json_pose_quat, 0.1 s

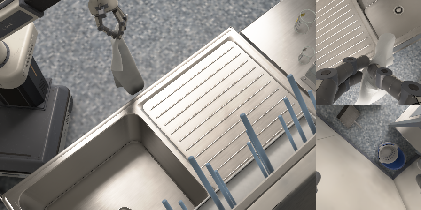R 629 23 1178, 0 0 -100, 0 100 0, 126, tips 0 -75 146, 12 74 147, -12 74 147. L 50 677 1291, 35 33 -88, 25 -94 -25, 1, tips 0 8 146, 12 -7 148, -12 -14 146. Camera 808 888 2418, -41 -4 -91, -9 100 0
{"right": {"position": [0.629, 0.023, 1.178], "rotation": [0.001, 0.000, -1.000, 0.001], "gripper": 0.126, "thumb": [0.000, -0.075, 0.146], "index": [0.012, 0.074, 0.147], "middle": [-0.012, 0.074, 0.147]}, "left": {"position": [0.050, 0.677, 1.291], "rotation": [0.150, -0.964, -0.100, -0.196], "gripper": 0.001, "thumb": [0.000, 0.008, 0.146], "index": [0.012, -0.007, 0.148], "middle": [-0.012, -0.014, 0.146]}}

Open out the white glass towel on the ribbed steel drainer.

{"left": {"position": [0.045, 0.681, 1.274], "rotation": [0.142, -0.968, -0.017, -0.206], "gripper": 0.000, "thumb": [0.000, -0.002, 0.142], "index": [0.012, 0.004, 0.144], "middle": [-0.012, -0.011, 0.145]}}
